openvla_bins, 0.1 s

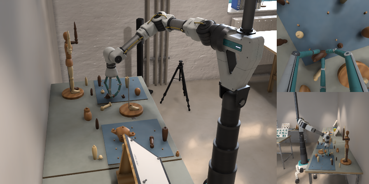R -172 21 2139, 0 88 47, 78 30 -56, 26, tips 0 -19 199, 15 9 199, -18 11 199. Base. Camera 1050, 0 -88 -47

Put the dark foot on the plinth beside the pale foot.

141 124 123 128 130 129 15 128 128 128 128 128 128 128 128 128 128 128 128
